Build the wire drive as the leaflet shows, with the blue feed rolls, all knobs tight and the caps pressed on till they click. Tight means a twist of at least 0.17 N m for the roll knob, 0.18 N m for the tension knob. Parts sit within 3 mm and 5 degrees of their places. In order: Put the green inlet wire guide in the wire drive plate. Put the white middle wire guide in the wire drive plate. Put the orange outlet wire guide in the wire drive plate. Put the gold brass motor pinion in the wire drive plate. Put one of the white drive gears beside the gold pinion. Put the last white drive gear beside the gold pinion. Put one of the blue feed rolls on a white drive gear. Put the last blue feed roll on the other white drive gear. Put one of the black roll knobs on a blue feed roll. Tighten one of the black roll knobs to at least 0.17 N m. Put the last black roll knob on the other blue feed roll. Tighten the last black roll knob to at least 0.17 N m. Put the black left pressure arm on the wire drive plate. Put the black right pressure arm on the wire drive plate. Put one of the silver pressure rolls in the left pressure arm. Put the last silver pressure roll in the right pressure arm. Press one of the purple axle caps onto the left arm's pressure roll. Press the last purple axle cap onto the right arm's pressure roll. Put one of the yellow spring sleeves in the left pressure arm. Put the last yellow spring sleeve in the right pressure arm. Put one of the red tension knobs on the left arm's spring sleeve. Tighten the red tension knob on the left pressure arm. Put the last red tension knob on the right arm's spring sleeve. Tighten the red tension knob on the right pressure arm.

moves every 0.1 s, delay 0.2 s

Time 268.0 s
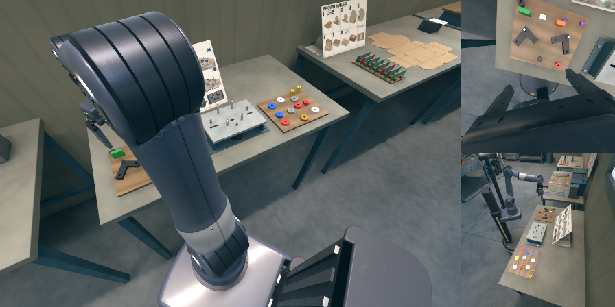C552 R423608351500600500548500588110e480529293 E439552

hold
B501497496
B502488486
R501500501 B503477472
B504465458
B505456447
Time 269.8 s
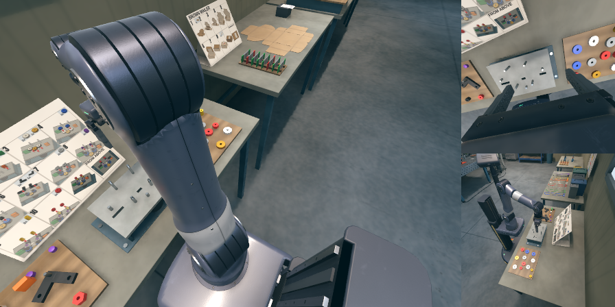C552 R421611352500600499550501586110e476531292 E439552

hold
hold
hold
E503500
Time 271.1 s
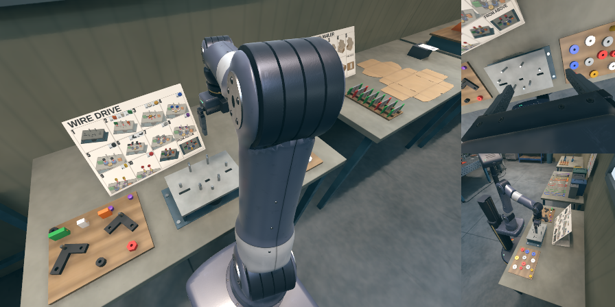C549 R493609374500600500586500551110e513530295 E477548

hold
hold
hold
hold
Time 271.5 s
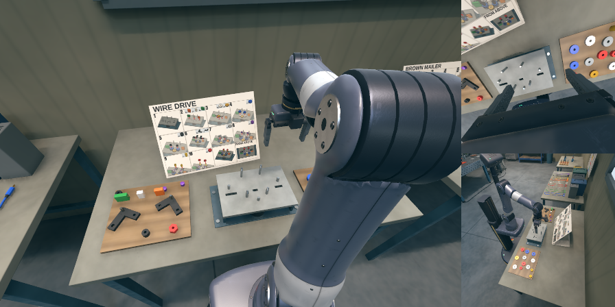C546 R543609372500600500598500518110e534530290 E490546

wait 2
R498494499500500500460
R493490499500500500460
R480492497500500500460
R466498495500500500460
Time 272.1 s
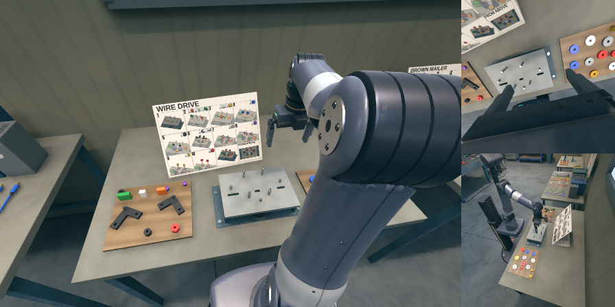C546 R544608371500600500599500517105e534529289 E490546

R453506494500500500466
R444513494
R440515493
R440516493
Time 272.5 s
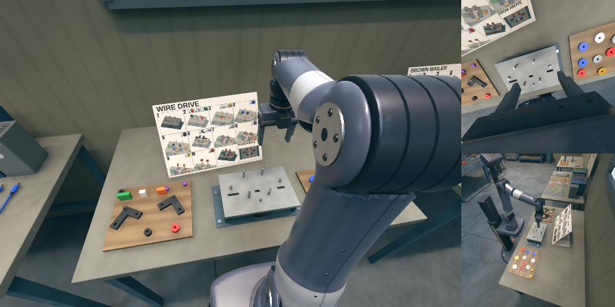C546 R527608369500600500599500517069e531529288 E490546

R439517494
R439518494
R437520494
R438520493
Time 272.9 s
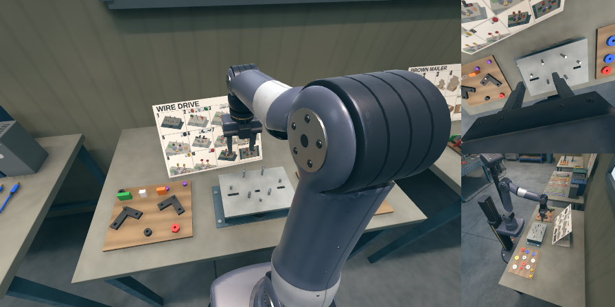C546 R501616367501600500599499517058e524530291 E490546

R438520492
R439519493
R439518493
R439518493
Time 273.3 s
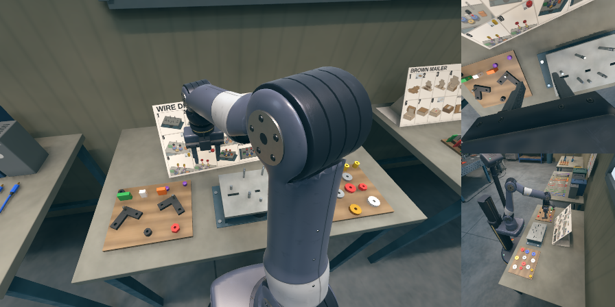C546 R474624363501600500599499517058e513534298 E490546

R439517493
R439517493
R440518494
R440519494
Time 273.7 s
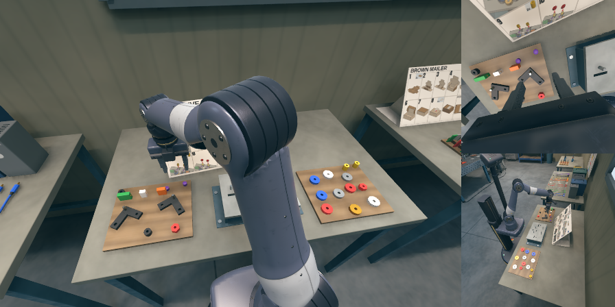C546 R447632360501600500599499517058e498541305 E490546

R440519493
R441518493
R445519495
R451520496
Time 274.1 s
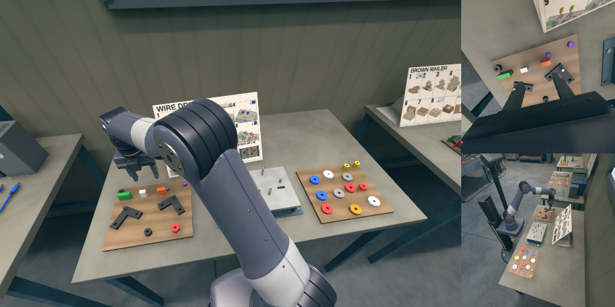C546 R421640357501600500599499517058e481554309 E490546

R464521497
R477521498
R489516499
R497510499
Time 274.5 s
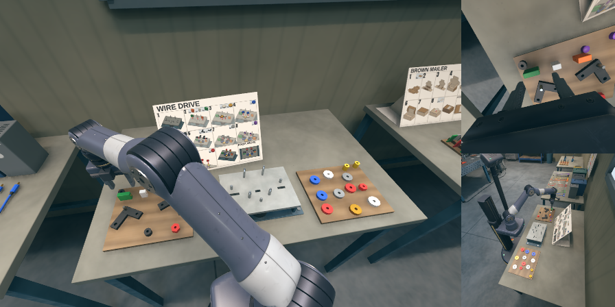C546 R402649356501600500599499517058e469568311 E490546

hold
R501501500
hold
hold
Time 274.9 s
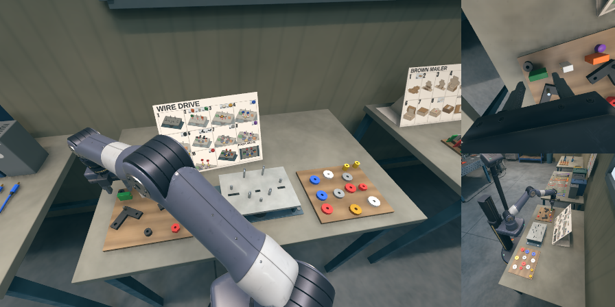C546 R400653355500600500599500517058e468569312 E490546

hold
hold
R502498499
R503498499
hold
